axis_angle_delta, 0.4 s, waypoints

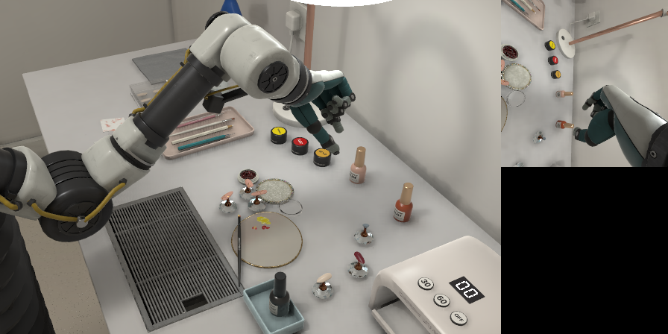R 660 -175 169, 45 -34 -82, 64 77 3, 25, tips 15 19 124, 16 74 126, 6 44 75, -10 40 66, -21 39 59. Camera 230 -758 656, 35 71 -61, 90 -44 0

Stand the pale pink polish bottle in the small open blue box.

position: 9.2 7.9 -5.5; rotation: -0.13 -0.99 -0.04 0.6; gripper: 2.5; thumb: 0.0 0.0 0.0; index: 0.0 0.0 0.0; middle: 0.0 0.0 -0.1; ring: 0.0 0.0 0.0; little: 0.0 0.0 0.0
